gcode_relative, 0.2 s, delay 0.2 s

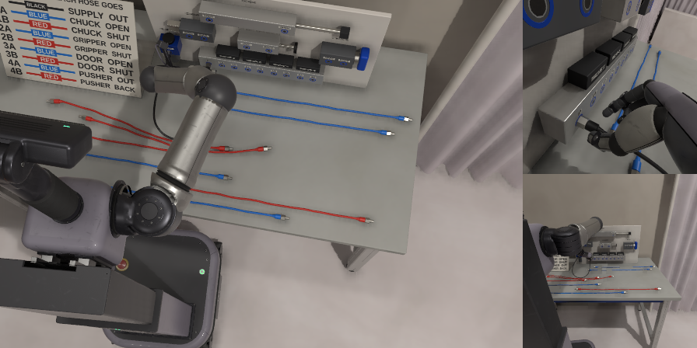R 556 -174 872, 59 -5 -81, -8 -100 0, 14, tips 13 21 105, 13 58 105, 5 36 60, -8 34 55. Base. Camera -178 -425 2281, 30 4 -95, 9 -100 -2

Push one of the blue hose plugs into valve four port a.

G91 G1 X-6.3 Y-9.6 Z-0.5 A0.1 B0.0 C7.1 S13.7
M100 (middle) 0.0 -0.1 1.0
